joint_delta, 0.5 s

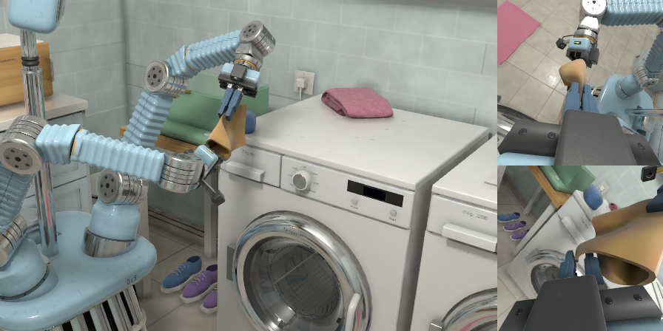R joints -25 32 4 83 58 72 -158, 447 164 11, -33 91 -26, 42 39 82, 18. L joints -2 7 0 62 26 102 -58, 450 205 129, 12 -71 -69, -92 -34 18, 7. Torso joints 238. Camera 1328 -876 545, -56 75 -37, 80 61 3

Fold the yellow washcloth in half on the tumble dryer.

R529487495485488542508500 L500501500499501501499493
